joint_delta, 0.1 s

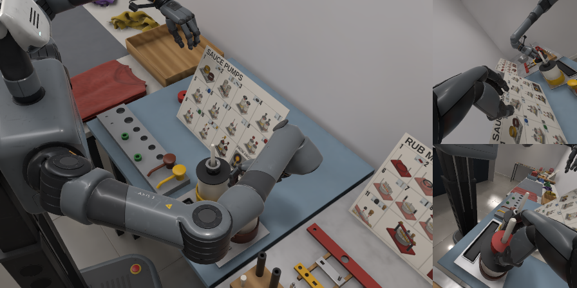R joints 71 60 -72 87 131 -90 -67, 490 -185 1043, -35 -15 -93, -39 92 0, 49, tips 17 13 123, 26 79 124, 6 79 124, -13 41 65. L joints -10 90 23 112 136 -59 -48, 496 315 1204, 18 -32 -93, -46 81 -37, 34, tips 16 -21 124, 26 -72 125, 6 -72 125, -13 -40 66. Torso joints 756. Base. Camera 195 -784 1967, 23 63 -74, 94 -35 0

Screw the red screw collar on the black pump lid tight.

R499501500501501503503484t501517498i499491499m500491498r500500497 Lt500501500i500499500m500500500r500500500 B500500500
